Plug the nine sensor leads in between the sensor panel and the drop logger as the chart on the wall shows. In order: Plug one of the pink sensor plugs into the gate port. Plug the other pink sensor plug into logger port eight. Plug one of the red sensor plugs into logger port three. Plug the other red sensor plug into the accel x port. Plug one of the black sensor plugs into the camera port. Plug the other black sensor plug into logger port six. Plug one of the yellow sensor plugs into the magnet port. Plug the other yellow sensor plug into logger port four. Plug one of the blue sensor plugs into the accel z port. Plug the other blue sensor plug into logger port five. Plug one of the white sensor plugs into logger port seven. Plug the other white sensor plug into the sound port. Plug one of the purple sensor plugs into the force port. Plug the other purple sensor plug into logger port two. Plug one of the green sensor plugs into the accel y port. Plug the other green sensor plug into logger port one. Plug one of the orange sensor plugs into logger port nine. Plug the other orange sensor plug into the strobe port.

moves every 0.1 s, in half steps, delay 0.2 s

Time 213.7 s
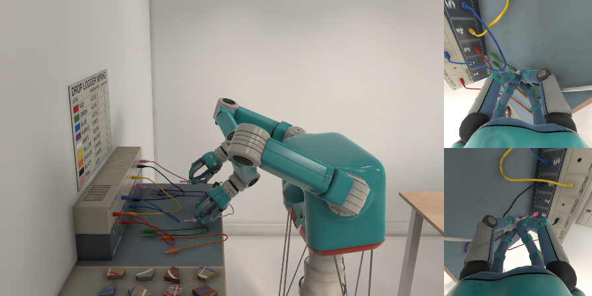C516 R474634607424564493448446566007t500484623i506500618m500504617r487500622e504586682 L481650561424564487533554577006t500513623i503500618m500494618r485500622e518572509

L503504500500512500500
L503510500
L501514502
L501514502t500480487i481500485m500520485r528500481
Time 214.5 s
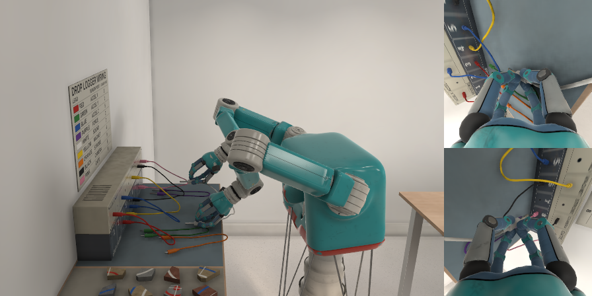C516 R474634607424564493448446566007t500484623i506500618m500504617r487500622e504586682 L482654562423564497543554572009t500515624i503500619m500493619r485500623e517575507

Lt500502499i503500499m500497499r495500500
Lt500507499i513500502m500490502r489500501
Lt500508499i515500504m500489503r487500501
Lt500508499i514500504m500489503r485500501
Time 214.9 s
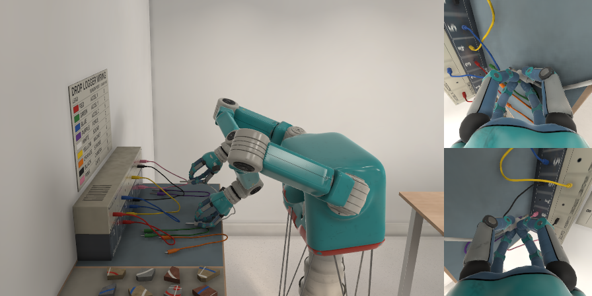C516 R474635607424564493448446566007t500484623i506500618m500504617r487500622e504586682 L482654562423564497543554572015t500518623i507500618m500490619r484500622e517575507

Lt500507500m500493502r485500502
Lt500506501i505500501m500495501r485500502
Lt500503502i503500501m500497501r491500503
L503502497t500498500i492500498m500508498r503500500
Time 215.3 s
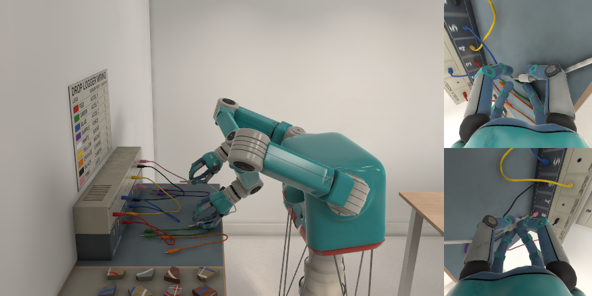C516 R474635607424564493448446566007t500484623i506500618m500504617r487500622e504586682 L482653562423564497543554572033t500524621i522500622m500478622r479500621e517574507

L503502497t500488496i479500491m500521491r516500494
Lt500480490i469500481m500531481r527500485
Lt500484493i477500487m500522487r522500489
L501496502t500493498i494500499m500505499r510500496
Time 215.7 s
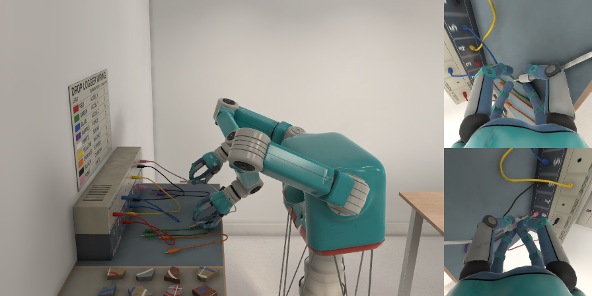C516 R474635607424564493448446566007t500484623i506500618m500504617r487500622e504586682 L482654562424564497543554572025t500522621i516500621m500484621r481500620e517574507

Lt500500501i504500504m500496504r502500500
Lt500501502i506500504m500495504r501500500
Lt500501501i505500503m500495503r500500501
Lt500501501i505500503m500496503r498500501
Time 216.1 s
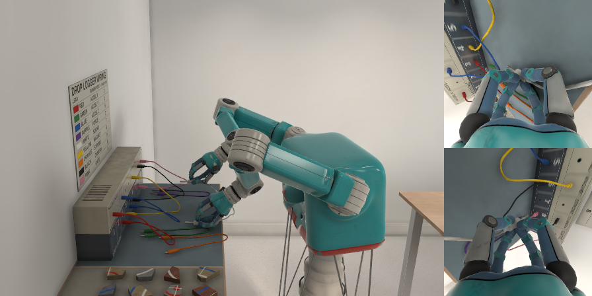C516 R474634607424564493448446566007t500484623i506500618m500504617r487500622e504586682 L482654562424564497543554572012t500517620i507500618m500492618r486500620e517575507

Li503500502r499500501
Li503500502m500498502r498500501
L496494501t500501501m500498501
L493494501i502500501r498500501
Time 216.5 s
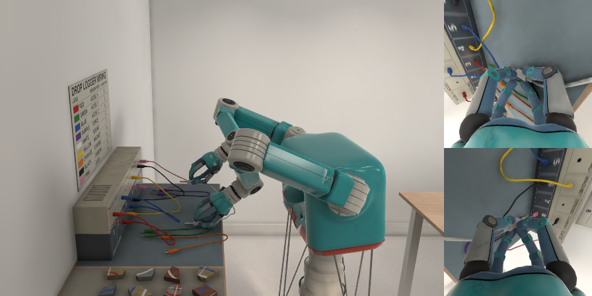C516 R474634607424564493448446566007t500484623i506500618m500504617r487500622e504586682 L482654562423564497543554572018t500519622i512500621m500487621r485500621e517575507

L496502501
L500510500t500498500i499500500m500501500r501500500
L500510500t500495498i494500497m500506497r506500497
L500512500t500494498i492500496m500508496r507500497
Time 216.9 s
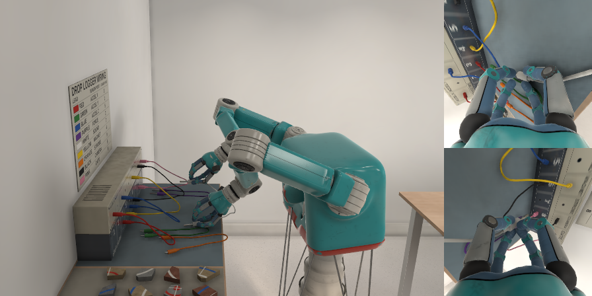C516 R474634607424564493448446566007t500484623i506500618m500504617r487500622e504586682 L481654562423564497543554572021t500520622i514500622m500486622r483500622e517575507

Lt500494498i492500496m500508496r508500497
Lt500494498i494500497m500506497r509500497
Lt500493497i494500497m500506497r510500495
Lt500492497i494500497m500507497r511500495
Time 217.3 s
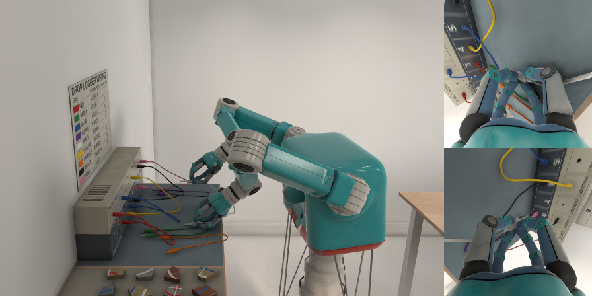C516 R474634607424564493448446566007t500484623i506500618m500504617r487500622e504586682 L481654562423564497543555572012t500517622i507500619m500492619r485500621e517575507

Lt500491496i493500496m500508496r512500493
Lt500490496i492500496m500508496r514500493
Lt500489495i490500495m500509494r515500492
Li490500494m500510493r516500491
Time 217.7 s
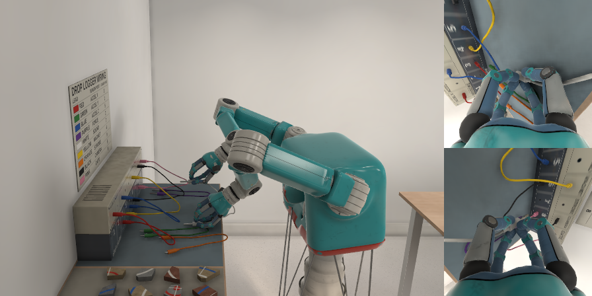C516 R474634607424564493448446566007t500484623i506500618m500504617r487500622e504586682 L481654562423564497543555572010t500517622i506500619m500493619r486500621e517575507

Lt500488494i489500493m500512493r517500490
Lt500487493i488500492m500513492r519500489
Lt500486493i487500491m500514491r520500488
Lt500485492i486500490m500515490r521500487
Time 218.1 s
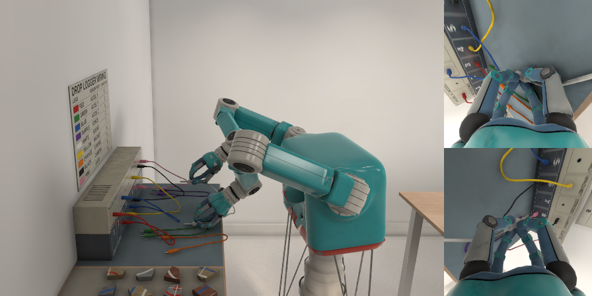C516 R474634607424564493448446566007t500484623i506500618m500504617r487500622e504586682 L481654562423564497543555572010t500516622i505500619m500494619r486500621e517575507

R497492500 L500504500t500484492i485500490m500516489r522500487
R484466500 L500490500t500484491i484500489m500517488r523500485
R469442500500504500500 L498474501501502502500t500483490i483500488m500518487r524500484e510480494
R453444500 L485462504501506502500t500482490i482500487m500519486r525500483e515474490
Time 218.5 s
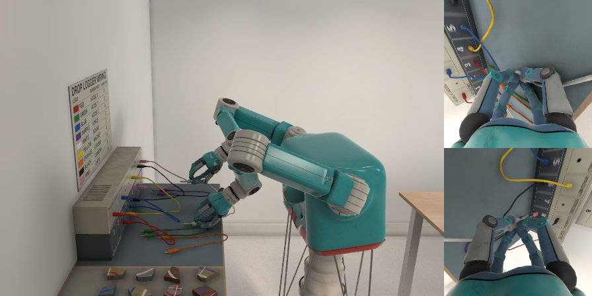C516 R474634607424564493448446566007t500484623i506500618m500504617r487500622e504586682 L481654562424564497543555572009t500516622i505500618m500494619r486500621e517575507

R438460501500504500500 L469460510500514500500t500481489i481500486m500520485r526500482
R425480501500506500500 L445464518500524500500i481500485m500521484r527500481
R419496498501506502500 L427466525500530500500t500480488i480500484m500522483r528500480
R423512499501504502500 L420462526500534500500t500480487i479500483m500522482r529500478
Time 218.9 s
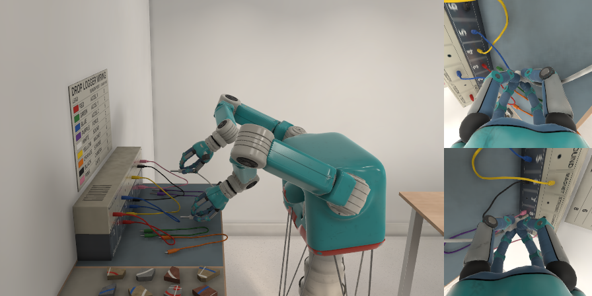C516 R463624607424565495450446568007t500484623i506500618m500504617r487500622e506582682 L477648563423564501547554570008t500515621i504500618m500494619r486500622e520571504

R432526500498504501500t500520488i486500490m500487491r524500484 L421460525501534502500t500480487i478500482m500523481r530500477e505498485
R448540500t500519489i487500491m500488492r523500485e487524485 L442468518501526502500t500479486i477500481m500524480r531500476
R462548498t500518490i488500492m500490493r521500487 L465478511500516500500i477500480m500525479r532500475
R473546499 L487488506t500478485i476500479m500526478r533500474
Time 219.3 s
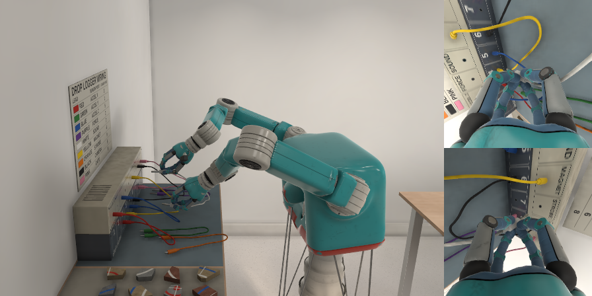C516 R446626607424565498453446570006t500484623i506500618m500504617r487500622e503586679 L460641570426564520562554556007t500515621i504500618m500494619r486500622e521570500

R482542500 Lt500477485i475500478m500526477r533500473
R492524499 Lt500477484i474500477m500527476r534500471
R500506500 Lt500476484i474500476m500528475r535500470
R501500502 Lt500476483i473500475m500528474r536500469
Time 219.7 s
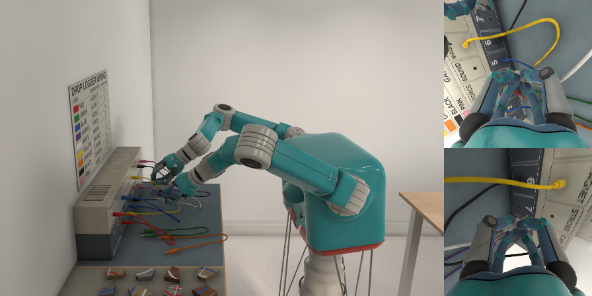C516 R439637607423564498453446570006t500484623i506500618m500504617r487500622e501592677 L455638571428564525566554552006t500514621i504500618m500495619r486500622e521570500

R501498502 Lt500476482i473500473m500529472r536500467
hold
Lt500475481i472500471m500530470r538500465
hold
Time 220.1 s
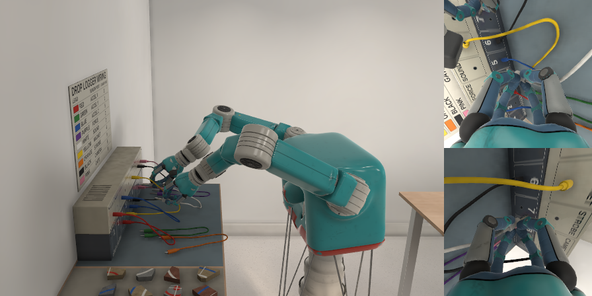C516 R438639607423564498453446570006t500484623i506500618m500504617r487500622e501593677 L455638571428564525566554552005t500512620i504500618m500495618r486500622e521570500

Lt500475481i470500469m500531468r539500463
Lt500475480i470500468m500532467r539500462
Lt500474479i469500467m500532466r540500460
R498508501
R493528501502504499500
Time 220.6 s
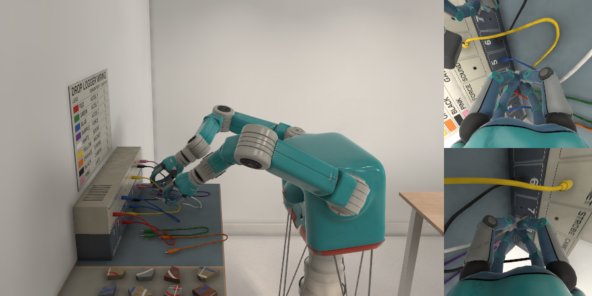C516 R438638607423564498453446570006t500484623i506500618m500504617r487500622e501593677 L455638571428564525566554552004t500512620i504500618m500495618r486500622e521570500

R487536500
R483530499500504500500
R484518500
R484506500
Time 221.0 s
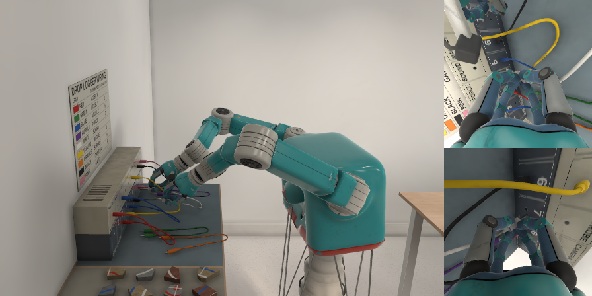C516 R436644607424565500454446570006t500484623i506500618m500504617r487500622e499596675 L455638571428564525566554552004t500512620i503500618m500495618r486500622e521570500

R486502499
R487500500 L500496500
R490498501
hold
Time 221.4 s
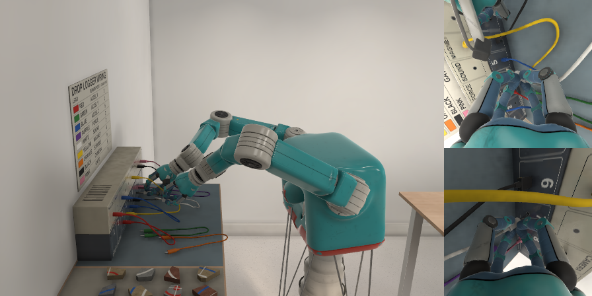C516 R432647607424565500455446571006t500484623i506500618m500504617r487500622e498598673 L455638571428564525566554552004t500512620i503500618m500495618r486500622e521570500

R498496501
hold
hold
hold
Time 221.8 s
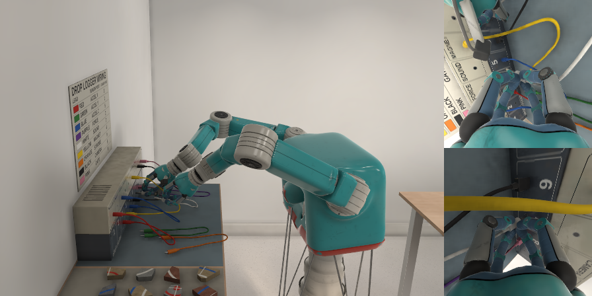C516 R431647607424565500455446571007t500484623i506500618m500504617r487500622e498598673 L455638571428564525566554552004t500512620i503500618m500495618r486500622e521570500

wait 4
R494496502
R486496502
R479498500
R473498502t500521487i484500488m500485489r526500482
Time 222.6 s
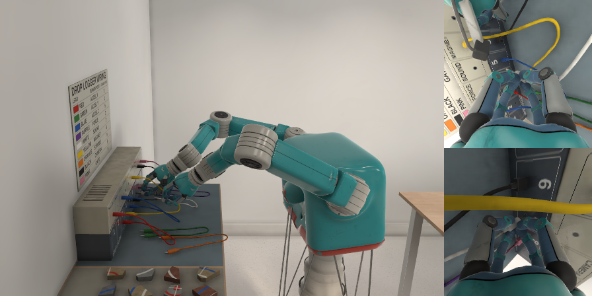C516 R430647607424565500455446571007t500484623i506500618m500504617r487500622e498598673 L455638571428564525566554552004t500512620i503500618m500495618r486500622e521570500

R473500502500500506500t500524484i480500484m500481485r530500477
R474500504499500511500t500527481i476500480m500478481r533500473
R473502505500502513500t500529479i473500476m500475477r536500468
R478502505500502513500t500532475i471500471m500473472r539500462
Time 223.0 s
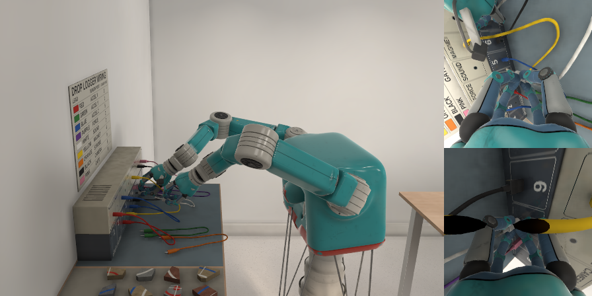C516 R427647606423564500455446571006t500485623i506500618m500504617r487500622e498599671 L456638571428564525566554552004t500512620i503500618m500495618r486500622e521570500

R484502506501502510500t500532474i469500469m500472470r540500460
hold
Rt500532474
hold
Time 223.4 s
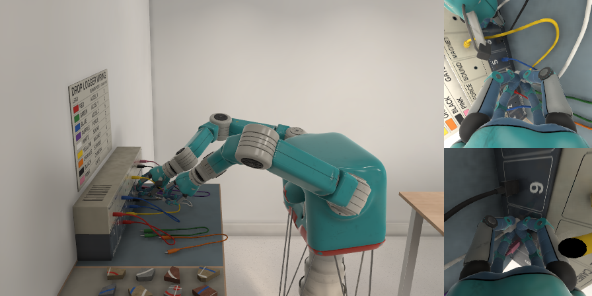C516 R425647606419559500459443571004t500485622i506500617m500503617r487500621e498601671 L456638571427564525566554552004t500512620i503500618m500495618r486500622e521570500

hold
R491500505t500518489i482500487m500483487r525500484
R500498503t500499500i499500500m500499500r501500500
R501498502500500503500t500499500i501500500m500501500r499500500
Rt500498500i502500500m500503500r497500500
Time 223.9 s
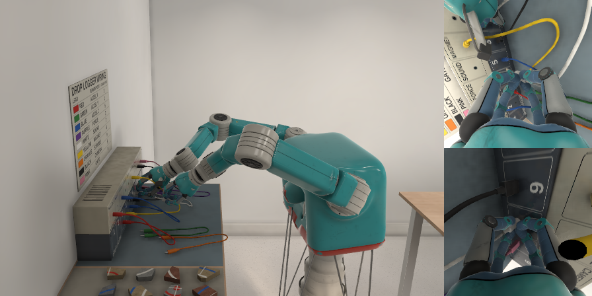C516 R425647606419558500459442571005t500485622i506500618m500503617r487500622e498601671 L455638571428564525566554552004t500512620i503500618m500495618r486500622e521570500

R501500502t500498499i502500499m500503499r497500499
R503498500t500496500i506500501m500509502r494500500
R511492501t500495500i509500503m500512504r492500501
R521480500t500494501i510500504m500513505
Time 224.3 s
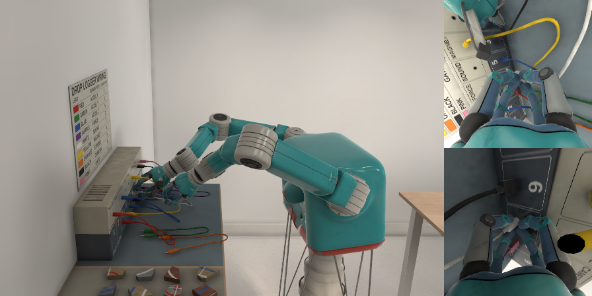C516 R425647606418557500460442571013t500481622i510500618m500507617r484500622e498601672 L455638571428564525566554552004t500512620i503500618m500495618r486500622e521570500

R533462501499500498500t500497500i509500503m500510503r497500501
R546452505499500493500t500500501i506500502m500506502
R557450515501500483500t500502500m500504501
R565450524502498475500i502500501 L503496500
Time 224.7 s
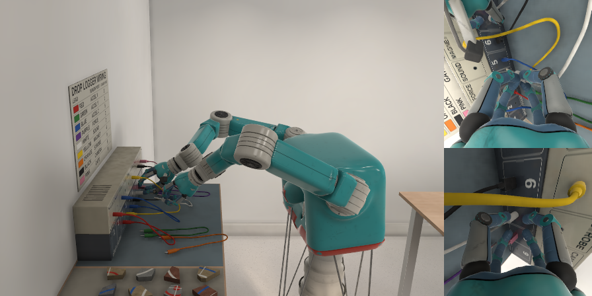C516 R432640607419559500458443571032t500475623i521500622m500521622r477500623e499596675 L455638571428564525566554552004t500512620i503500618m500495618r486500622e521570500

R571460531499498472500 L501486502500498500500
R574472537499498472500 L500472503500492500500
R573480540501498473500e529470544 L495446507500482500500
R573484540501498473500 L488428510500472500500
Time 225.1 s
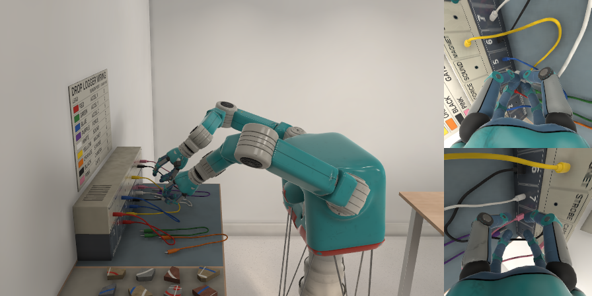C516 R445633613431572499448451570032t500477623i522500623m500522623r477500623e503589681 L455637571427564524565554553004t500512620i503500618m500495618r486500622e521569500

R575488542501500473500 L476440515500468500500
R573494543501500473500 L464462520500466500500
R573498546501498473500 L454478523500470500500
R576500546501498473500 L451486523498478501500
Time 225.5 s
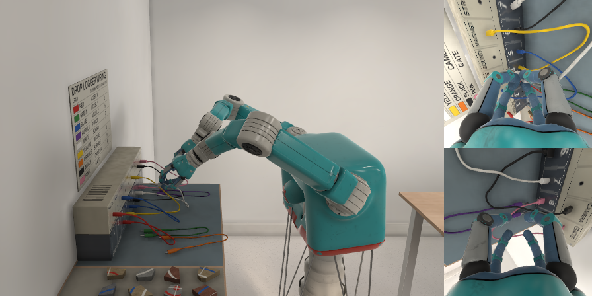C516 R462631622447585499439462570032t500477623i523500623m500523623r477500623e510584691 L450625573424565508553554565004t500512620i503500618m500495618r486500622e523564508

R564504538501500476500 L456496513498488501500
R545504528500500482500 L464506501501496502500
R523502515 L472512498
R508498504500500497500 L480512498
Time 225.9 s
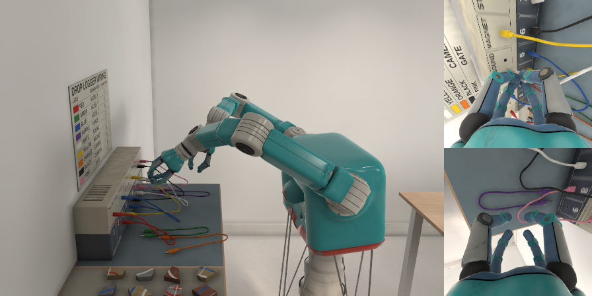C516 R477632631463593499432474569032t500477623i523500623m500523623r477500623e517583700 L440623577424565497543554572004t500512620i503500618m500495618r486500622e520568520

L490508501
hold
hold
hold
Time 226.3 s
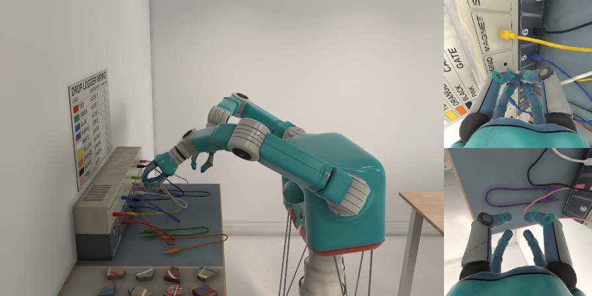C516 R479632632466594499432476569032t500477623i523500623m500523623r477500623e518583702 L436626577423564497543554572004t500512620i503500618m500495618r486500622e518572522

hold
hold
R502498499
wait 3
L496498501500504497500
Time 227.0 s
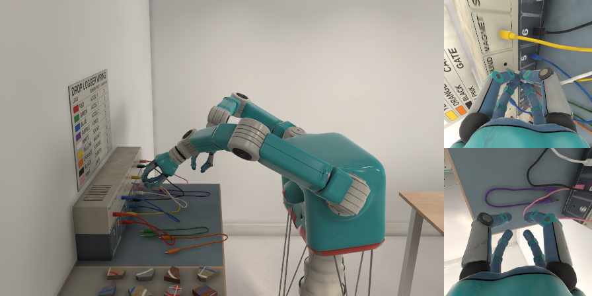C516 R479632632466594499432476569032t500477623i523500623m500523623r477500623e518583702 L436626577423564497543554572004t500512620i503500618m500495618r486500622e518572522

L491498502500508497500
L491498502500508497500
L488498502500506497500
L488498502
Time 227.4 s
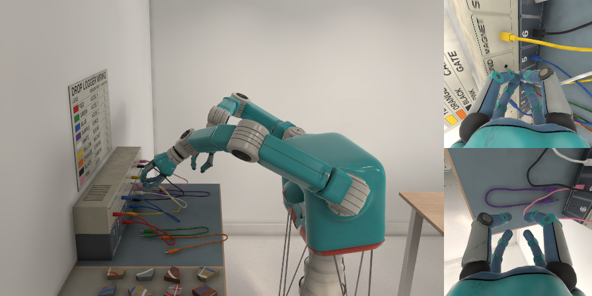C516 R479632632466594499432476569032t500477623i523500623m500523623r477500623e518583702 L434626577425566501547553570004t500512620i503500618m500495618r486500622e517573521

L490498501
L494496500
hold
hold
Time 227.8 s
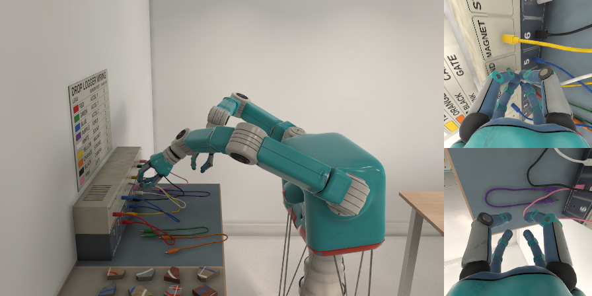C516 R479632632466594499432476569032t500477623i523500623m500523623r477500623e518583702 L432626577425566502548553570004t500512620i503500618m500495618r486500622e517575522

L494496500
L486496499
L482498500
L475496498500500503500
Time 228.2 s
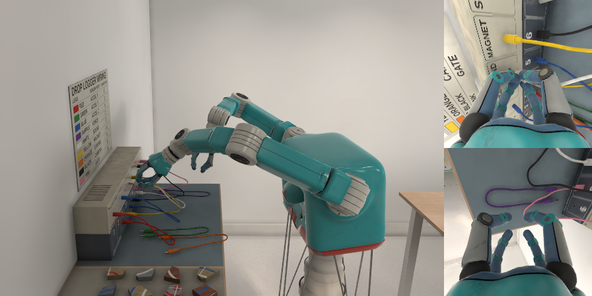C516 R479632632466594499432476569032t500477623i523500623m500523623r477500623e518583702 L431626577425566502549553570004t500512620i503500618m500495618r486500622e516576522

L473498496500500506500
L473500496499500511500
L472502495500500516500
L478502495500500516500e498502507
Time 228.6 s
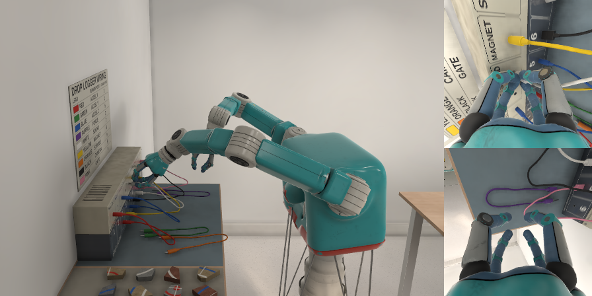C516 R479632632465594499432476569032t500477623i523500623m500523623r477500623e518583702 L427626577423564502547555569004t500512619i503500618m500495618r485500622e515578524

L485502495e501498507
Le498504504
hold
hold
